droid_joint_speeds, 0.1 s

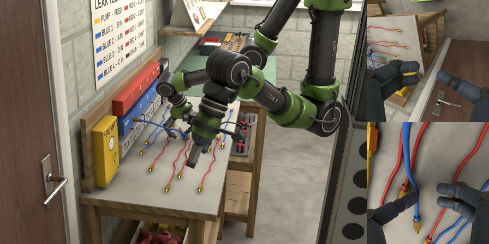R joints 2 19 54 -17 -104 -29, 511 -261 872, 7 4 -100, 88 47 8, 25, tips 0 -22 130, 12 21 130, -12 20 131. L joints 45 -13 137 -1 -100 -136, 330 384 1142, 23 -37 -90, 16 93 -34, 24, tips 0 21 130, 12 -20 130, -12 -20 131. Torso joints 837. Base. Camera 187 1257 1614, 18 -90 -40, -98 -21 2

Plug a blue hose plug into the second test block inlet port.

[0.00, -0.05, 0.16, -0.01, -0.10, -0.03, 0.81, 0.000, 0.013, -0.002, 0.000, 0.000, 0.000, 0.000, 0.000, 0.000, 0.00, 0.00, 0.00, 0.00, 0.00, 0.00, 0.81, 0.000, 0.000, 0.000, 0.000, 0.000, 0.000, 0.000, 0.000, 0.000, 0.000, 0.000, 0.000, 0.00]
